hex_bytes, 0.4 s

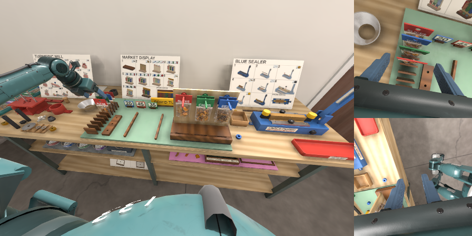R 413 155 160, 0 100 -1, -10 -1 -99, 35. L -427 326 538, 5 87 49, 99 0 -10, 88. Base. Head 14 42. Camera 487, 0 67 74, 100 0 0

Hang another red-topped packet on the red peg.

800800800800800800AEB79E7FA97D800800800330800800800800800
